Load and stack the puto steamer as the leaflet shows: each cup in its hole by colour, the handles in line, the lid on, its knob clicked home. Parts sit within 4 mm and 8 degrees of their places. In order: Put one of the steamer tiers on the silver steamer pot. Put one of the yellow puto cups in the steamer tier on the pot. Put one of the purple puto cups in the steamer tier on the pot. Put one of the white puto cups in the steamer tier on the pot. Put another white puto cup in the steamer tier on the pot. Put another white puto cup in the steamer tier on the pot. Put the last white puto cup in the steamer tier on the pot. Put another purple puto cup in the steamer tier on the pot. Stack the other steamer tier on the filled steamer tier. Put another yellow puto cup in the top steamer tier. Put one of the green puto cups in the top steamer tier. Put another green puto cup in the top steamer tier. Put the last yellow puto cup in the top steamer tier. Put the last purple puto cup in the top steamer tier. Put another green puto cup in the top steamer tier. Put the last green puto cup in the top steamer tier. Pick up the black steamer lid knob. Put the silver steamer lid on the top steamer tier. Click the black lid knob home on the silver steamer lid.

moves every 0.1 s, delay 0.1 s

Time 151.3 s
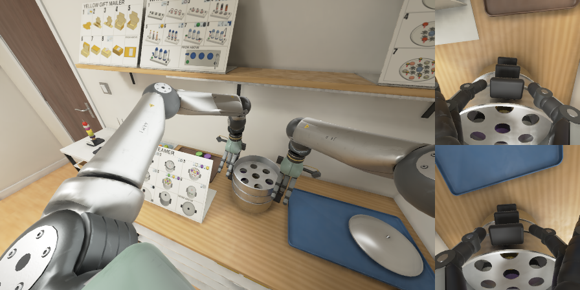C536 R573627354499600501446500416062t500459645i523600632m500539646r477600632e573534277 L518627390500600500554500584059t500539645i523399631m500462646r477398629e458534349 E536535

R509495492e505505500 L484497508500499500500
R510495491500500500500 L484499509500498500500
R510494490 L485502510499496501500
R511495488 L486505509498492501500
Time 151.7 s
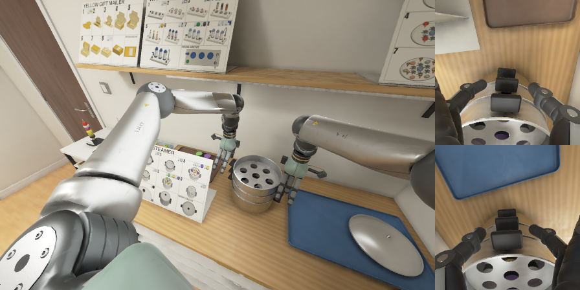C536 R577625352500600501446500416062t500459645i523600632m500539646r477600632e578533275 L512626394500600500552500585059t500539645i523399631m500462646r477398629e455535349 E536535

R513495487 L487506508497489501500
R513496485 L487507508496487502500
R511496484 L487508508496486502500
R511497484 L488507508497487501500
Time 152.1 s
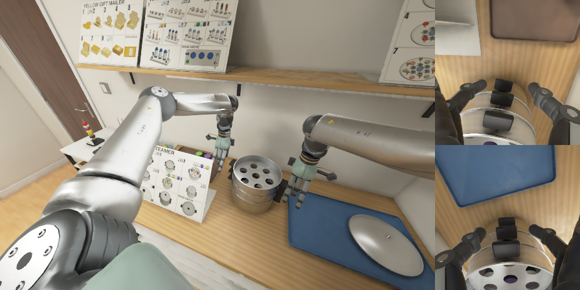C536 R582623346500600501446500416062t500459645i523600632m500539646r477600632e585529271 L505630399498600493535507594059t500539645i523399631m500462646r477398629e458538350 E536535

R510498485 L488507507497488501500
R508498486 L490506506497489501500
R507498487 L492506505498491502500
R507498489 L493504505498492501500
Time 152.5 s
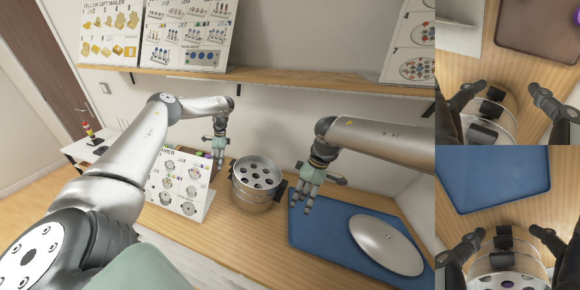C536 R585622341500600501446500416062t500459645i523600632m500539646r477600632e592527267 L501633403498599489520511597059t500539645i523399631m500462646r477398629e461542351 E536535

R507499490 L494503503498493501500
R505499492 L495502502499495501500
R503499494 L497502500500497500500
R501499495 L498501498500498500500
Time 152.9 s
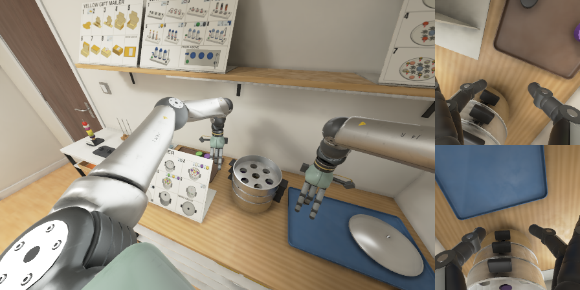C536 R588622338500600501446500416062t500459645i523600632m500539646r477600632e594526265 L499635405498599486511514598059t500539645i523399631m500462646r477398629e464545351 E536535

hold
hold
hold
hold
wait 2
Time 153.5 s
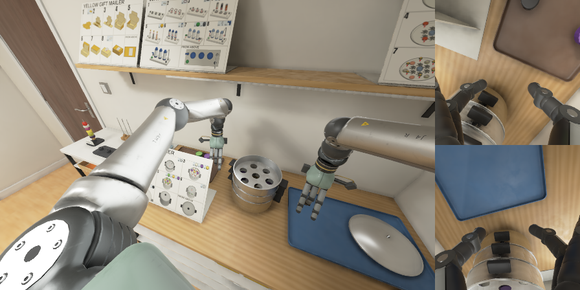C536 R588622338500600500446500416062t500459645i523600632m500539646r477600632e595526265 L498635405498599486510514599059t500539645i523399631m500462646r477398629e464545351 E536535

hold
R500498498
R500495498e497499504 Le507499500
R500492498e497495504 L500500497e507498500
R500489498e497491504 Le507498500
R500486498e497489503 L499500497e507498501
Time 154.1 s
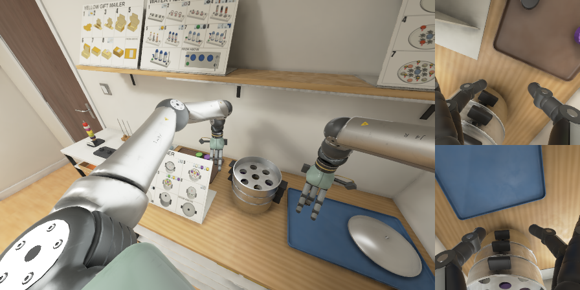C536 R588622338500600500446500416062t500459645i523600632m500539646r477600632e594526265 L498639405498599486510514598059t500539645i523399631m500462646r477398629e464546351 E536535

R500482498e498486503 Le507496500
R500481498e498485503 Le508496500
R501480498e497484503 Le509495500
R501480498e497484503 Le509496500
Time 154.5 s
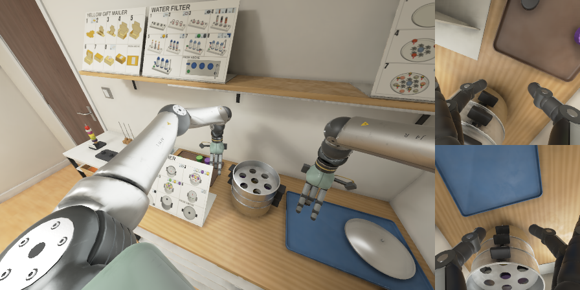C536 R588622338500600500446500416062t500459645i523600632m500539646r477600632e595526265 L498646405498599486510514598059t500539645i523399631m500462646r477398629e465551351 E536535

R500480498e497484503 Le509496499
R500481498e497484503 Le509496499
R500483498e498486504 L499498497e510497499
R500486498e498489504 Le509498499
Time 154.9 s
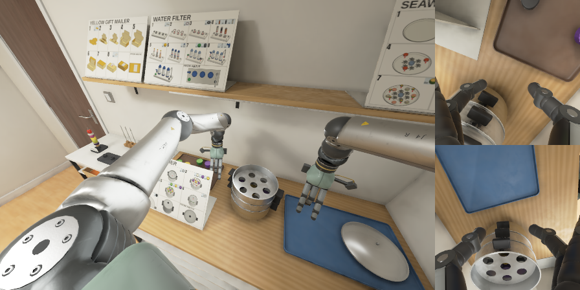C536 R588622338500600500446500416062t500459645i523600632m500539646r477600632e594526265 L498654405498599486510514598059t500539645i523399631m500462646r477398629e467556351 E536535

R500490498e497493503
R500494497e497497503
R500496498
hold
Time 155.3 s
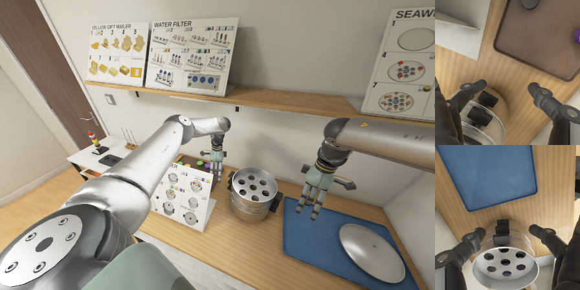C536 R588623338500600500446500416062t500459645i523600632m500539646r477600632e595526265 L498658405498599486510514599059t500539645i523399631m500462646r477398629e467558351 E536535

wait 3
L499498497
L498498497 B499501498
L498498497500499500500 B499502496
L497498497 B498503495
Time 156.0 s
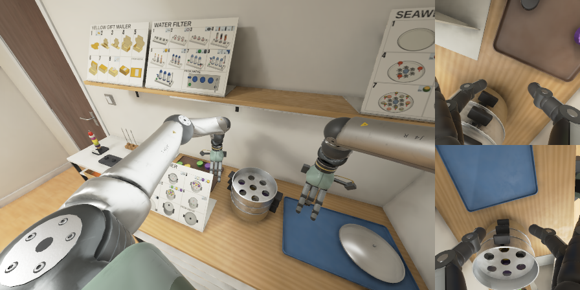C536 R588623338500600500446500416062t500459645i523600632m500539646r477600632e594526265 L498657405498599486509514599059t500539645i523399631m500462646r477398629e466558351 E536535

L495498497500499500500 B498503495
L494499497500499500500 B497504493
L494499498500498500500 B497505492
L495498498500498500500 B496506491
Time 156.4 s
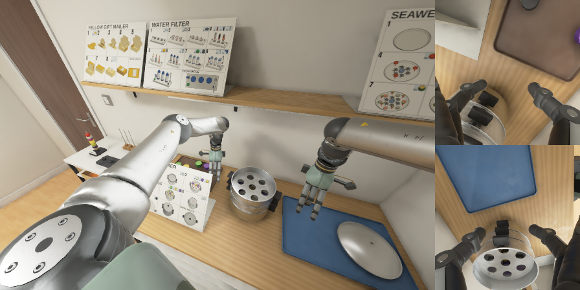C536 R588623338500600500446500416062t500459645i523600632m500539646r477600632e594526265 L496657405498599486508514599059t500539645i523399631m500462646r477398629e465558352 E536535

L493498497500498500500 B496506489
L492499497500497500500 B495506488
L492498497500497500500 B495507487
L491498497500497500500 B495508486
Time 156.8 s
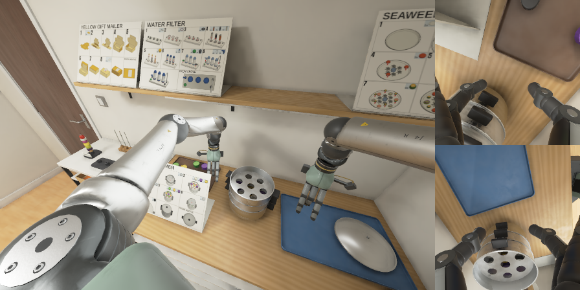C536 R588623338500600500446500416062t500459645i523600632m500539646r477600632e594526264 L493657405499599486504514599059t500539645i523399631m500462646r477398629e462558352 E536535

L490498497501497500500 B494509485
L489499497500497500500 B493509484
L489499497500497500500 B493510483
R500499497 L489498497500496500500 B493511482
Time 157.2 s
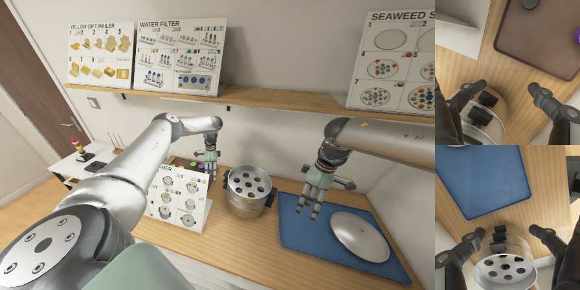C536 R588623338500600500446500416062t500459645i523600632m500539646r477600632e595526265 L488657405500599486499514599059t500539645i523399631m500462646r477398629e456557352 E536535

L489498497500496500500 B493511481
L488499497500496500500 B492511480
L488499496500496500500 B492512480
L487498496500496500500 B492512479
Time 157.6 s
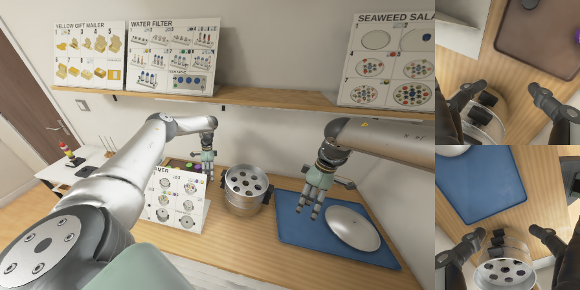C536 R588623338499600500446500416062t500459645i523600632m500539646r477600632e594526264 L484657405501599486494514599059t500539645i523399631m500462646r477398629e451557352 E536535

L486498496500496500500 B492512478
L486499495500495500500 B491513478
L486499495500495500500 B491514477
L485499495500496500500 B491514476
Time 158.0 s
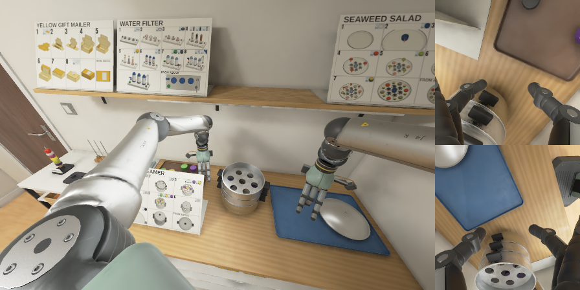C536 R588623338499600500446500416062t500459645i523600632m500539646r477600632e594526264 L478657404501599486487514598059t500539645i523399631m500462646r477398629e444556352 E536535

L485499496500496500500 B491514476
L486499495500495500500 B491514477
L486498495500495501500 B490514476
L486498494500495500500 B490514475
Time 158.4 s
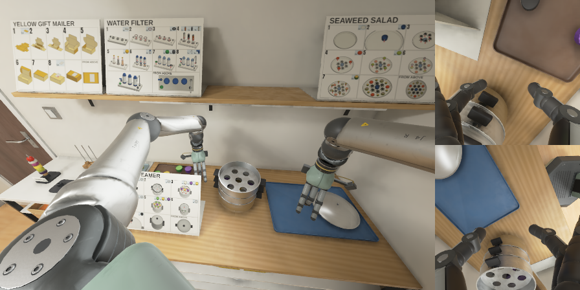C536 R588623338499600500446500416062t500459645i523600632m500539646r477600632e594526264 L472657402502599486480515597059t500539645i523399631m500462646r477398629e438556351 E536535

L486498493501495500500 B490514475
L485498493501495500500 B491514475
L485499494500495500500 B490515475
L486499494500495500500 B490515475
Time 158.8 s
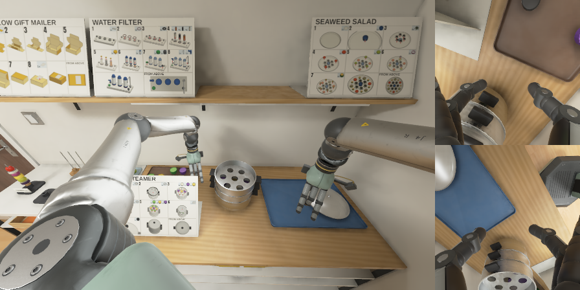C536 R588623338499600501446500416062t500459645i523600632m500539646r477600632e594526264 L465657401503599487473514595059t500539645i523399631m500462646r477398629e430556350 E536535

L486499493500495500500 B490514475
L486498493500495500500 B491514475
L487498492500495500500 B491514476
L487499492500495500500 B491514477
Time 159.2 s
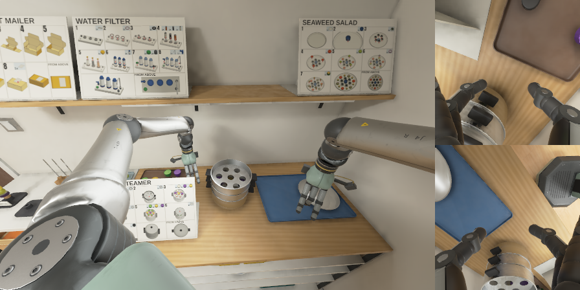C536 R588623338500600500446500416062t500459645i523600632m500539646r477600632e595526264 L459657399504599487466514593059t500539645i523399631m500462646r477398629e423556347 E536535

L486499493500495500500 B491514477
L487499492500496500500 B491513477
L488499492500496500500 B491513477
L489498492500496500500 B491513478
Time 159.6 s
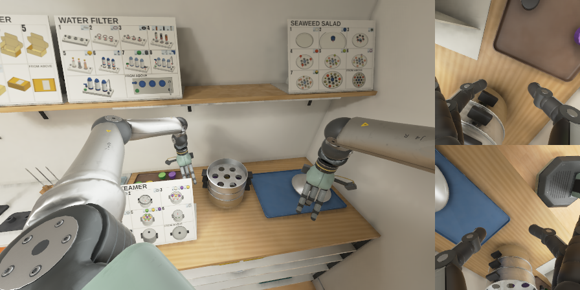C536 R589623338500600500446500416062t500459645i523600632m500539646r477600632e595526264 L454657396505599487459514590059t500539645i523399631m500462646r477398629e417556344 E536535

L489498492500496500500 B492512479
L489499492500496500500 B492511480
L490499493500496500500 B492512480
L491499493500496500500 B493512481
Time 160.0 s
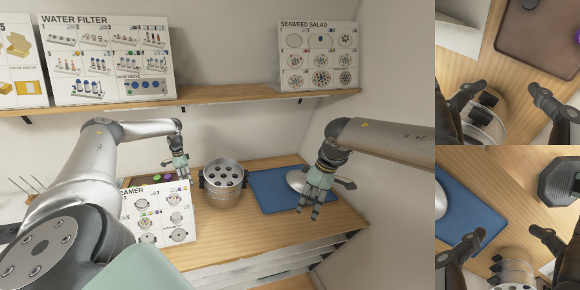C536 R589623338499600500446500416062t500459645i523600632m500539646r477600632e595526265 L448657393506599488453514587059t500539645i523399631m500462646r477398629e411556341 E536535

L490499492500496500500 B493510482
L491499493500496500500 B493510483
L492498492500497500500 B494509483
L492498493500497500500 B494509485
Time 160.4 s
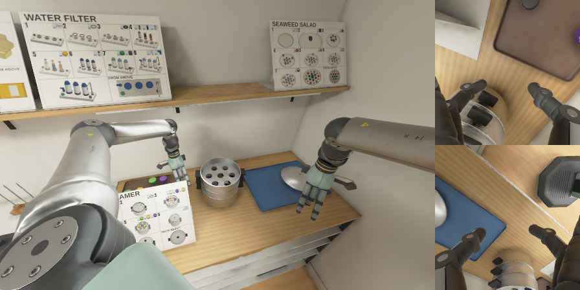C536 R589623338499600500446500416062t500459645i523600632m500539646r477600632e595526264 L445657391507599488449514585059t500539645i523399631m500462646r477398629e407557339 E536535

L493499494500497500500 B494508486
L494499494500498500500 B495508487
L494499494500498500500 B496507488
L495498495500498500500 B496506489
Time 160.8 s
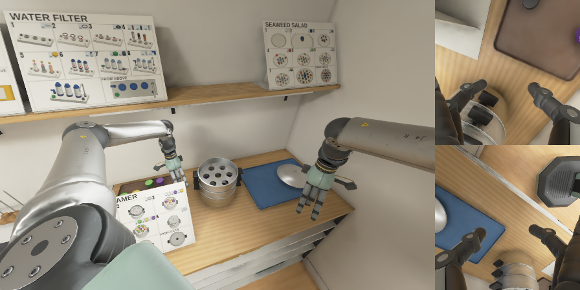C536 R589623338500600501446500416062t500459645i523600632m500539646r477600632e595526264 L442657389507599488446514583059t500539645i523399631m500462646r477398629e404557337 E536535

L496498495500498500500 B496505491
L497498495 B496504492
L497499495500499500500 B497504493
L498499496500499500500 B498504494
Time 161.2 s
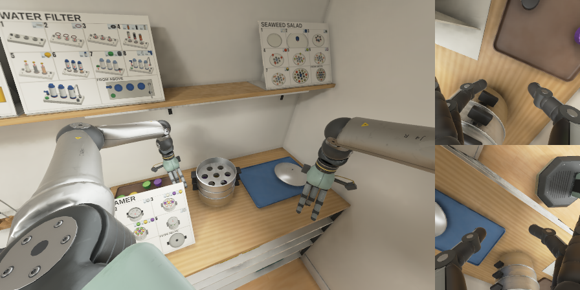C536 R589623338500600500446500416062t500459645i523600632m500539646r477600632e595526264 L440657387508599488444514581059t500539645i523399631m500462646r477398629e402557335 E536535

L498499497500499500500 B498503495
L499499498500499500500
L499499498 B499501498
L500498498
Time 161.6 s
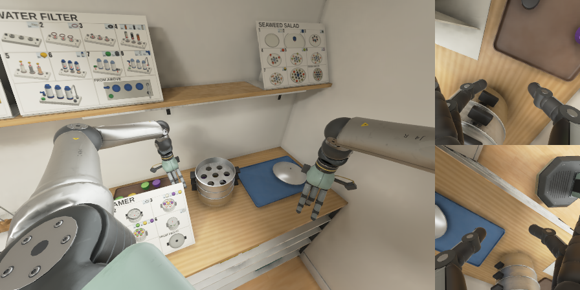C536 R589623338500600500446500416062t500459645i523600632m500539646r477600632e595526265 L439657387508599488442514580059t500539645i523399631m500462646r477398629e401557334 E536535

hold
hold
hold
L497499498
L494500497500499500500
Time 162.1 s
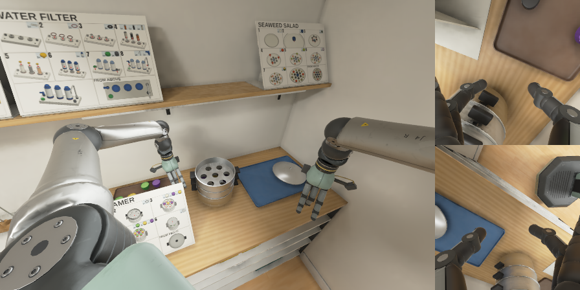C536 R589623338500600500446500416062t500459645i523600632m500539646r477600632e595526265 L439657387508599488442514580059t500539645i523399631m500462646r477398629e401557334 E536535

L490500497500498500500
L487500496500497500500
L484500496500496500500
L483501496500496500500
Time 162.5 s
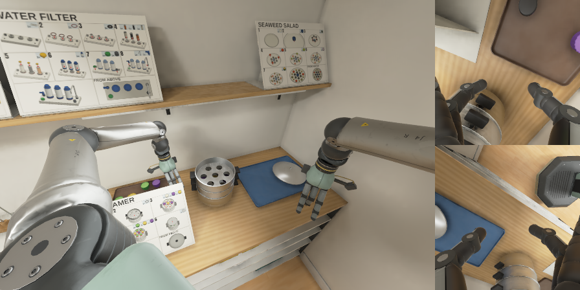C536 R589623338500600500446500416062t500459645i523600632m500539646r477600632e595526265 L433658386509599488439515578059t500539645i523399631m500462646r477398629e398558332 E536535

L480501496500496500500
L479501495500496500500
L476501494500495500500
L475502494500495500500
